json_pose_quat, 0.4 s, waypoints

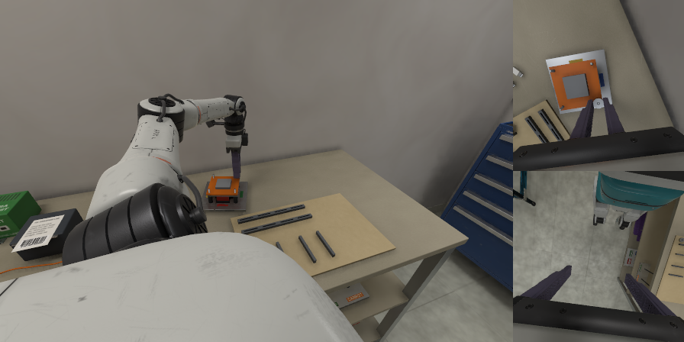R 371 -104 1205, 0 0 -100, 0 100 0, 128. L 270 766 934, 0 0 -100, 37 93 0, 24. Base. Head 70 33. Camera 101 84 1393, 29 79 -54, 94 -34 0
{"right": {"position": [0.371, -0.104, 1.205], "rotation": [0.001, 0.000, 1.000, 0.001], "gripper": 0.128}, "left": {"position": [0.270, 0.766, 0.934], "rotation": [0.000, -0.189, -0.982, 0.000], "gripper": 0.024}, "base": [0.000, 0.000, 0.000], "head": [1.220, 0.574]}

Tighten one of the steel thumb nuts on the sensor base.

{"right": {"position": [0.371, -0.105, 1.206]}, "left": {"position": [0.270, 0.767, 0.934], "rotation": [0.001, -0.595, -0.803, 0.001], "gripper": 0.000}, "head": [1.219, 0.575]}
